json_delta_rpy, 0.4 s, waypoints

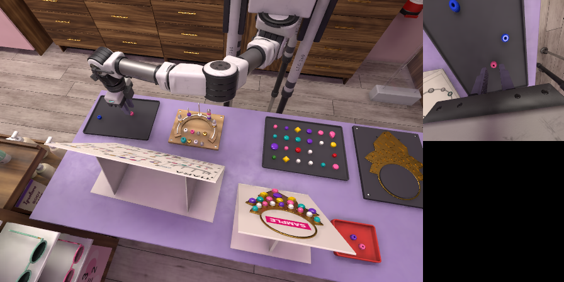R 519 -499 47, 0 0 -100, -100 0 0, 26. Base. Camera 975 -77 714, -48 -10 -87, -19 98 -1

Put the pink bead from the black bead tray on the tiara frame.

{"arm": {"position": {"x": -0.7, "y": -1.3, "z": -24.0}}}
